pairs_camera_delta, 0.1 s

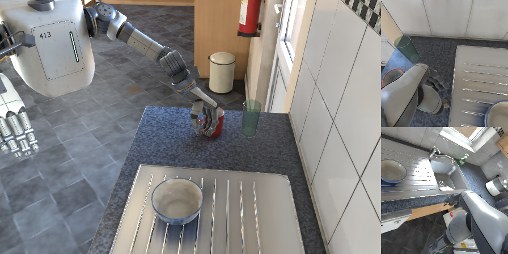R -369 17 667, 0 80 60, 63 47 -62, 96, tips 15 -12 123, 21 106 124, 4 106 125, -13 107 122, -28 104 102. L 39 15 914, -6 99 12, -89 0 -45, 19, tips 16 -33 123, 21 -64 125, 4 -68 125, -12 -70 122, -28 -72 109. Camera 706, 0 -80 -60

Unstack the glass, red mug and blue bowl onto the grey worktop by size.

R: position x=+0 y=+0 z=+0 rotation rx=+0.1 ry=+0.0 rz=+0.0 | L: position x=-6 y=+23 z=-30 rotation rx=-3.0 ry=-6.6 rz=-1.2 grip=+10 thumb thumb_x=-1 thumb_y=+8 thumb_z=+1 index index_x=+0 index_y=-4 index_z=+1 middle middle_x=+0 middle_y=-1 middle_z=+1 ring ring_x=+0 ring_y=+0 ring_z=+0 little little_x=+0 little_y=+0 little_z=+0
